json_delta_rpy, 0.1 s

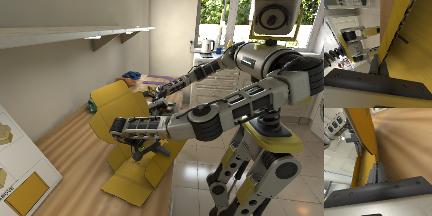R 469 -110 47, 17 91 -38, 74 -37 -56, 2. L 414 134 31, -77 -16 -62, 63 -32 -71, 3. Base. Camera 448 740 487, -2 -92 -40, -100 1 2

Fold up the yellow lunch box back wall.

{"right": {"grip": 0.00}, "left": {"position": {"x": -1.2, "y": 1.1, "z": 2.4}, "rotation": {"roll": -1.7, "pitch": -3.4, "yaw": 0.5}, "grip": 0.00}}
